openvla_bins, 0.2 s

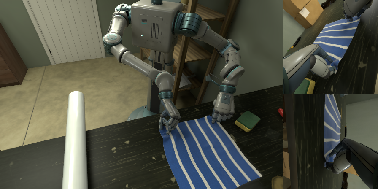R 102 156 682, -43 89 14, 75 44 -49, 4, tips 12 31 122, 15 65 123, 6 36 87, -9 32 78, -19 32 71. L 338 112 725, 0 73 69, 32 -65 69, 1, tips 14 -34 122, 15 -65 123, 7 -36 86, -9 -31 78, -19 -32 70. Camera 1410, 0 -73 -68

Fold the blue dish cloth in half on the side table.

129 129 127 128 128 128 4 128 129 128 128 128 128 128 128 128 128 128 128 128 128 128 128 129 126 128 128 128 0 128 127 128 128 128 128 128 128 128 128 128 128 128 128 128
